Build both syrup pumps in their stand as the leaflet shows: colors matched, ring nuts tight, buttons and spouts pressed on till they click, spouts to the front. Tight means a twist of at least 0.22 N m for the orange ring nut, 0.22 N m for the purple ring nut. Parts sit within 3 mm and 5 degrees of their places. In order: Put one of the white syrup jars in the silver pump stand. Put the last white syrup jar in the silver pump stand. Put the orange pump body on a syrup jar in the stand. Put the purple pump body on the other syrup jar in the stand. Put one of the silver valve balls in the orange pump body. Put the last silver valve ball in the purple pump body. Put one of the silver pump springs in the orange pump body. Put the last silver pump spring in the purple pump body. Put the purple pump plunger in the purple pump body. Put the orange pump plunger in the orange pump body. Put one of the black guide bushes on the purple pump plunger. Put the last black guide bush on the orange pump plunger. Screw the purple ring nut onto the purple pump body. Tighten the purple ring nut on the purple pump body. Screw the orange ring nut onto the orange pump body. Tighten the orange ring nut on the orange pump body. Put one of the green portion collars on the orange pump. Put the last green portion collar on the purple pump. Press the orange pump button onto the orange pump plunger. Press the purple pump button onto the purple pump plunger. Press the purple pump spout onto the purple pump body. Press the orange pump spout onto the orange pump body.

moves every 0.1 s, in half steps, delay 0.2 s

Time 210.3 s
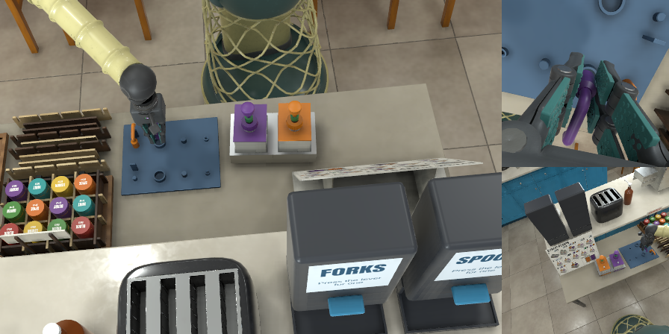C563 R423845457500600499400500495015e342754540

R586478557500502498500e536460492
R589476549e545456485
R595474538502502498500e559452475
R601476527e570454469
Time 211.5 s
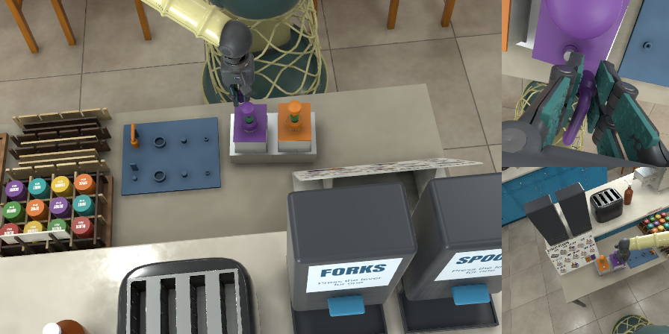C563 R480832470500600500400500501015e382731523

hold
hold
R502512500
R500524500500498500500
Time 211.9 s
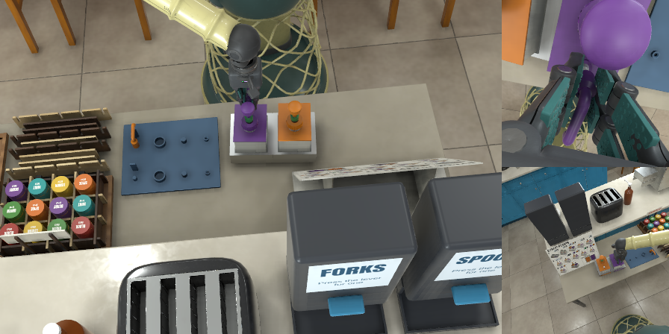C563 R482832468500600500400500501015e383731523

R498526500
R498518502
R500514502
R502520502
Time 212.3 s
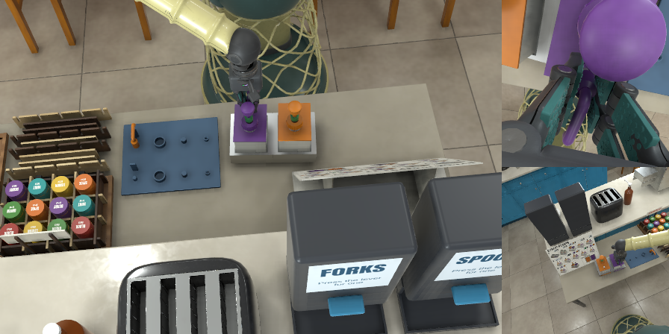C563 R482837468500600500400500500015e384732521

R500526500e502512488
R500532500
R502532500
hold
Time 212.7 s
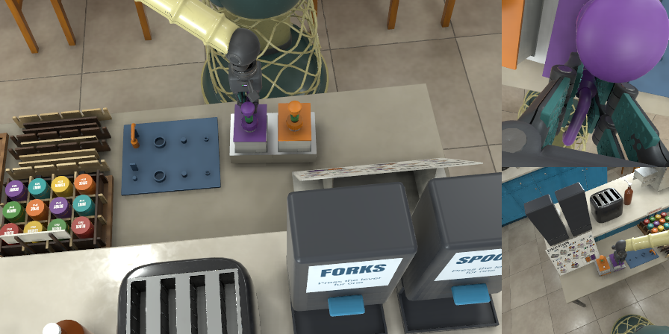C563 R482837469501600499400501500015e383732521

hold
hold
hold
R498506500
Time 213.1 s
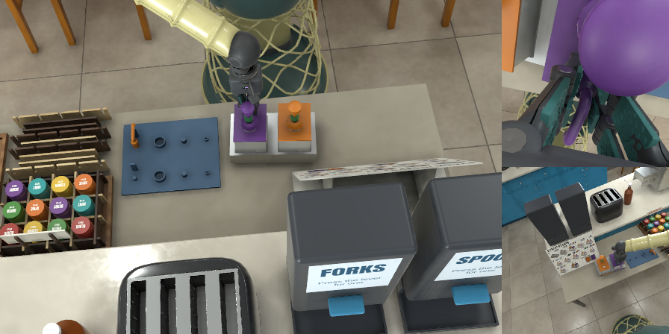C563 R482840469501600500400501500016e384733520

R498504500
R498498502
R498494502
hold
